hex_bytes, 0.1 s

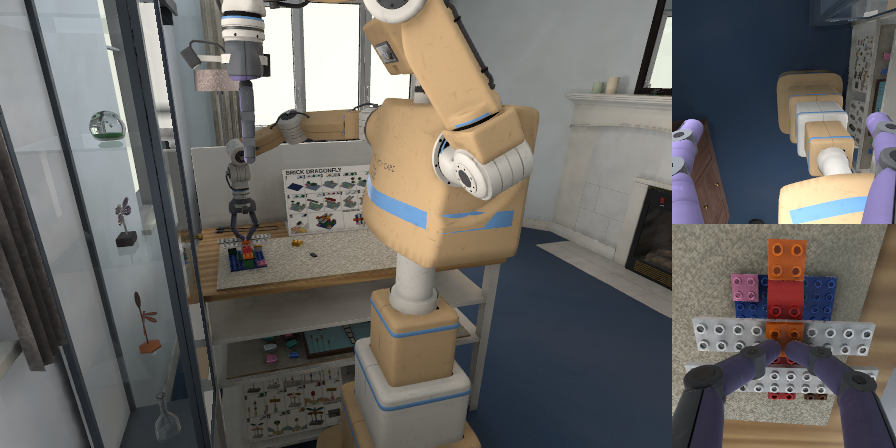R -328 523 1262, 0 100 0, -95 0 -30, 3, tips 0 -11 146, 0 9 146. L -138 96 604, -4 100 -1, -24 0 97, 126, tips 0 75 146, 0 -74 147. Base. Camera 641, 0 35 94, 100 1 0

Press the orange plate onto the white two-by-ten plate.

7FB7FE7DF800800800FFF8007E081180082A816800800800800800800000800800800800800800800800800
